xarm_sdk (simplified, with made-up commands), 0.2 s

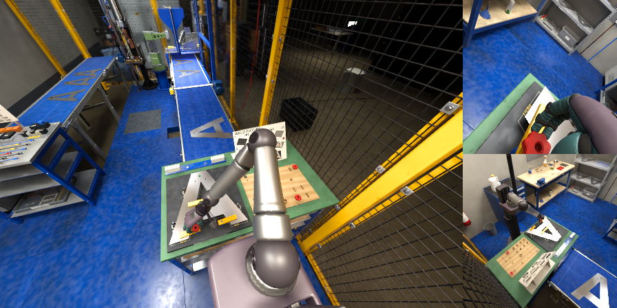R 341 226 90, -1 -1 -100, -12 99 -1, 33, tips 13 23 124, 25 70 125, 6 71 125, -10 43 56, -22 42 51. Base. Camera 20 128 945, 66 -20 -72, -29 -96 0
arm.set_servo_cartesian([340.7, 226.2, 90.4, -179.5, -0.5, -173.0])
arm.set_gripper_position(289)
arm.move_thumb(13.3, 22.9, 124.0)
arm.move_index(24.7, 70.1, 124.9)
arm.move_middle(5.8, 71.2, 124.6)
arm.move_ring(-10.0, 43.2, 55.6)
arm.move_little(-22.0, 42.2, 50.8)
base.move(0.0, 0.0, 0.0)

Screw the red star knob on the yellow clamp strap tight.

arm.set_servo_cartesian([342.2, 227.4, 91.9, -180.4, -0.4, -207.5])
arm.set_gripper_position(157)
arm.move_thumb(21.1, 62.1, 108.0)
arm.move_index(21.7, 50.7, 119.0)
arm.move_middle(5.2, 52.7, 117.2)
arm.move_ring(-10.2, 43.5, 55.4)
arm.move_little(-21.3, 41.4, 51.4)
